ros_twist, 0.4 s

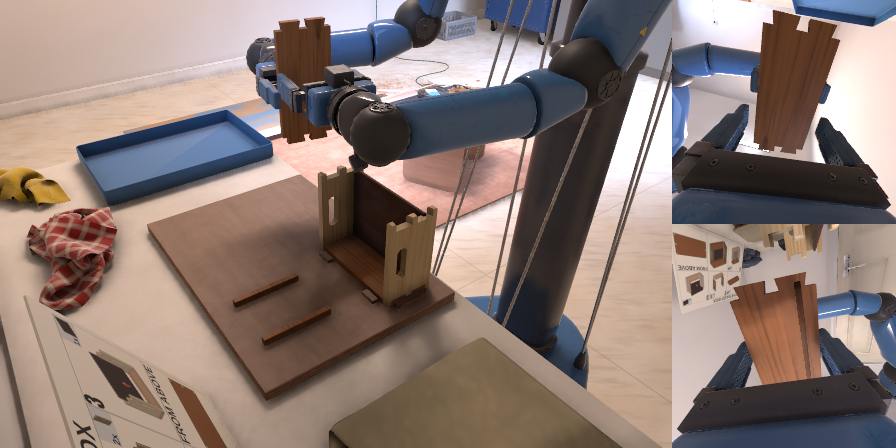R 488 -145 295, 20 98 1, -98 20 0, 89. L 494 -100 333, -19 -98 0, 98 -19 0, 94. Base. Camera 931 594 617, -47 -68 -56, -82 57 -1

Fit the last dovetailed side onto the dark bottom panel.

right_twist: {linear: {x: 0.000, y: 0.000, z: 0.000}, angular: {x: 0.00, y: 0.00, z: 0.00}}
right_gripper: {position: 0.080}
left_twist: {linear: {x: 0.000, y: -0.007, z: 0.000}, angular: {x: 0.00, y: 0.00, z: 0.00}}
left_gripper: {position: 0.094}
cmd_vel: {linear: {x: 0.000, y: 0.000}, angular: {z: 0.000}}
